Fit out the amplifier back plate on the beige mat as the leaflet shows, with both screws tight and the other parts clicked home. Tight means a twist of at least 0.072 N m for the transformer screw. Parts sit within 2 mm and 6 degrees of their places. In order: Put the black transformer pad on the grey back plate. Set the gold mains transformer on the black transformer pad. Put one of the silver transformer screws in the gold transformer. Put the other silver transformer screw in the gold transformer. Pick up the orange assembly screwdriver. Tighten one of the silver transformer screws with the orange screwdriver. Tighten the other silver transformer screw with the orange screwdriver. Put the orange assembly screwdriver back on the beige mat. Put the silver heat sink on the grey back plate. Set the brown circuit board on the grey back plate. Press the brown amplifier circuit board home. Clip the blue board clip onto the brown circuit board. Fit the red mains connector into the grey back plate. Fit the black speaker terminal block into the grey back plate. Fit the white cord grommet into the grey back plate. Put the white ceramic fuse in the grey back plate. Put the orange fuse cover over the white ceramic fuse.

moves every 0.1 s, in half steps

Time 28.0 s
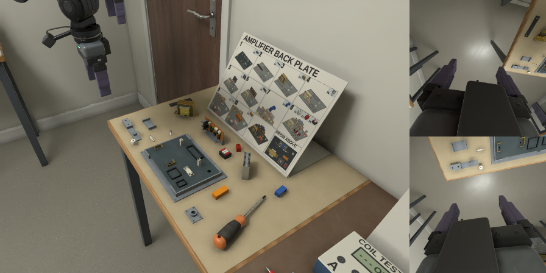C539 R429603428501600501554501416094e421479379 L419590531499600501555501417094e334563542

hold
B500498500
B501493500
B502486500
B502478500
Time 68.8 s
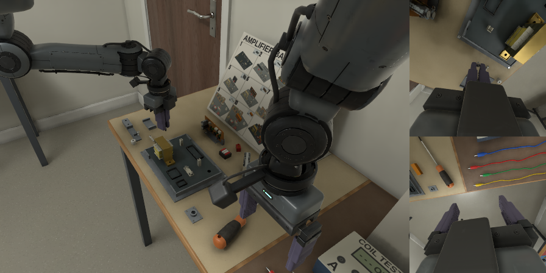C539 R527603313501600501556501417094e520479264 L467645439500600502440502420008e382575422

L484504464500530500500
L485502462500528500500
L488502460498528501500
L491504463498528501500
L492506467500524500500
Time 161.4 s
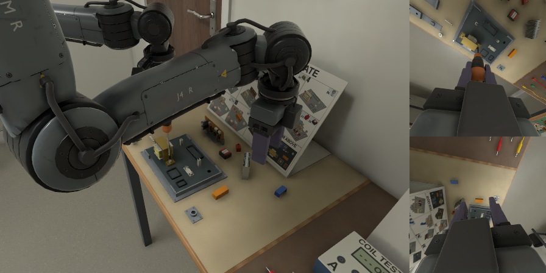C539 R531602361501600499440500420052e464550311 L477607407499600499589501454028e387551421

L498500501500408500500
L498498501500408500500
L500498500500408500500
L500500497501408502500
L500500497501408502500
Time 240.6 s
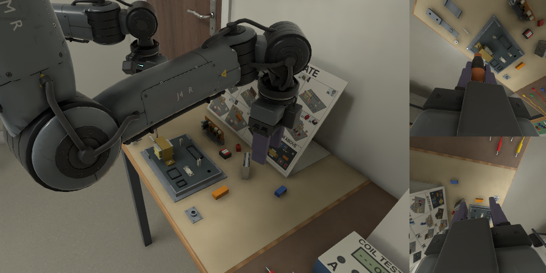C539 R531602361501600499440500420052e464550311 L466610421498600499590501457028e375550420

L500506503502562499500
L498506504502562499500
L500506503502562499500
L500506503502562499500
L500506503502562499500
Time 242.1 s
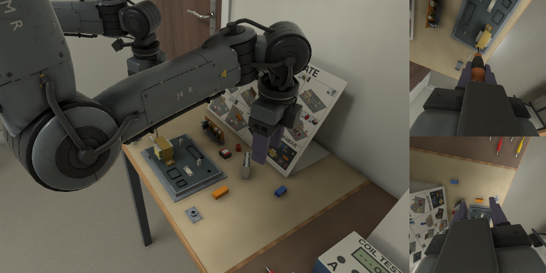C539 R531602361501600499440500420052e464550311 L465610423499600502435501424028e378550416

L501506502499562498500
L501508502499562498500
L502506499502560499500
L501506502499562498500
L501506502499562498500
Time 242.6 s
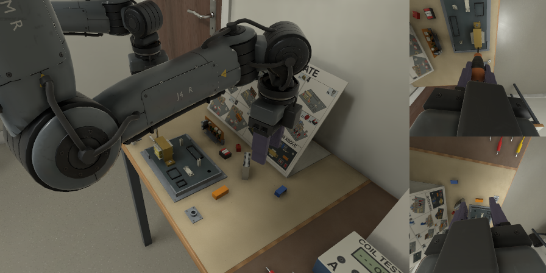C539 R531602361501600499440500420052e464550311 L465610424500600501404501473028e381551414

L502506496502560499500
L502506496502562499500
L500506500499548498500
L500506500499524498500
L499506498
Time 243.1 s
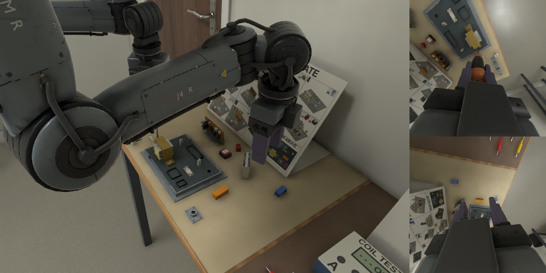C539 R531602361501600499440500420052e464550311 L465610424501600501401501512028e384551414

hold
hold
L500500500500492500500
L500496500500484500500
L498492501499482498500
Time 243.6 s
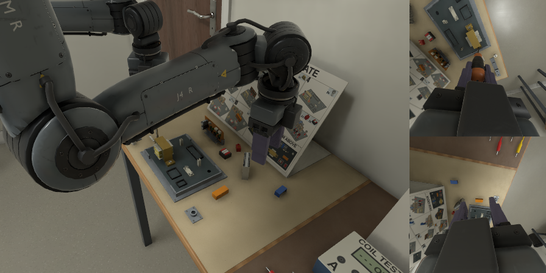C539 R531602361501600499440500420052e464550311 L465609424501600501400501504028e384551414

L500490500500476500500
L498492501500446500500
L498496501500414500500
L496500501500400500500
L496500498502398499500
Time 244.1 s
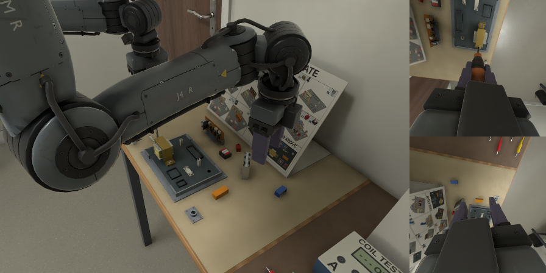C539 R531602361501600499440500420052e464550311 L465608423500600501415501447028e380551413

L497500497500400500500
L497500497500400500500
L500498497500398500500
L499500498500398500500
L499500496500400500500
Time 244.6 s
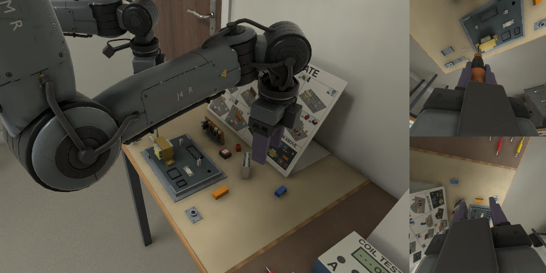C539 R531602361501600499440500420052e464550311 L465608422499600501498501400028e375550416

L497500497500400500500
L500500497500398500500
L502500499500398500500
L502500499500398500500
L503500497500398500500
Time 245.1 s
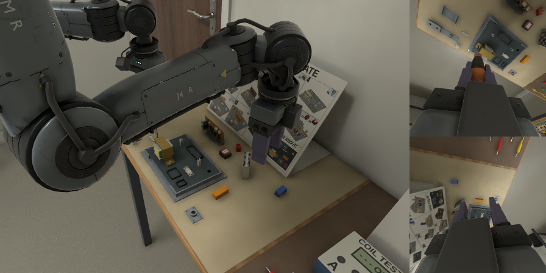C539 R531602361501600499440500420052e464550311 L465608422498600499587501452028e374550420

L503498497500400500500
L504498499501400502500
L503500497501398502500
L503500497502398499500
L503500500500398500500
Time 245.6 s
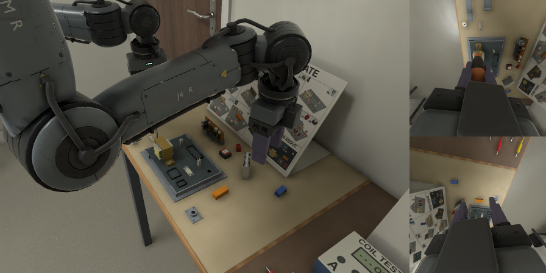C539 R531602361501600499440500420052e464550311 L466608422499600499589501546028e378550424

L503500503500400500500
L503500503500400500500
L501500502500398500500
L501498502500398500500
L504498502501406502500
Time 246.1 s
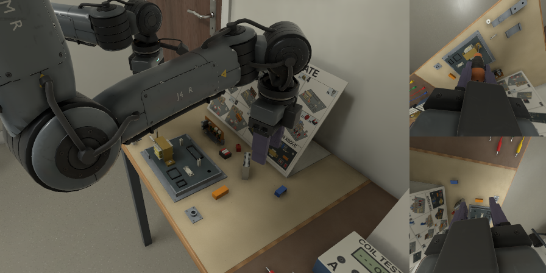C539 R531602361501600499440500420052e464550311 L466608423501600498520502598028e383551427

L501500502501442502500
hold
hold
hold
L500500500500500500500
L500506500
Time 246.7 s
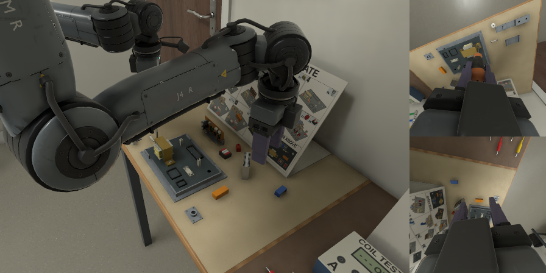C539 R531602361501600499440500420052e464550311 L466608423501600499494501600028e385551428

L502512499
L502514499
L500514500
L497516500500504500500
L494512500500510500500
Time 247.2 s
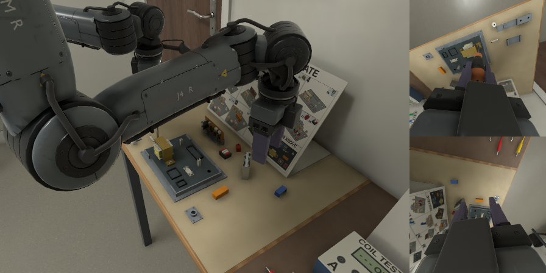C539 R531602361501600500440500420052e464550312 L467610423501600499495501600028e386551426

L494508500500522500500
L496506498501532502500
L494506500500540500500
L496506498501546502500
L496506498501548502500
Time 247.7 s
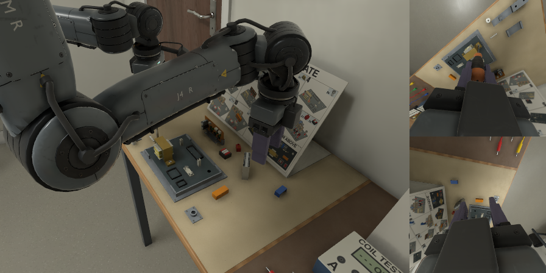C539 R531602361501600499440500420052e464550312 L467610422501600498527501596028e383551424

L498508501500548503500
L497508500501548502500
L494506500503548500500
L493508501502548499500
L495508504500548500500
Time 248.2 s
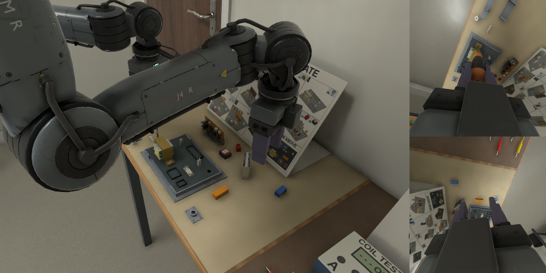C539 R531602361501600499440500420052e464550311 L467610422500600498566502575028e380551423

L497506503501548502500
L496506501503548500500
L496508501503548500500
L496508501503548500500
L497506503503548500500
